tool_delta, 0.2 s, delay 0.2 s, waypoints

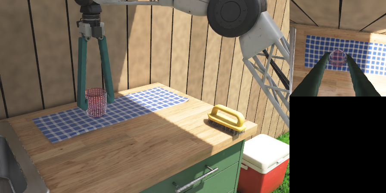R -192 425 1007, 0 100 0, 80 0 59, 89. Camera 491, 0 37 93, 100 -1 0

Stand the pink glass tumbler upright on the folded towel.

R500500500500500500546
